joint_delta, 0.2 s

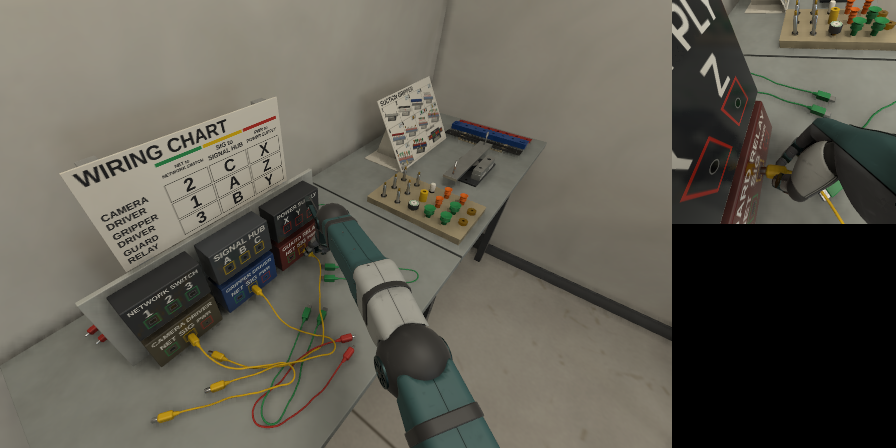R joints -64 73 29 52 91, 386 737 51, -38 58 -72, 83 -13 -55, 1, tips 10 36 123, 16 58 125, 6 45 62. Torso joints 598. Base. Head 46 41. Camera -1 233 708, 53 54 -66, 72 -70 0

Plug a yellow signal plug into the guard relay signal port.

R498453599423530499t511536482i508464479m500500500 B500500500 E500500
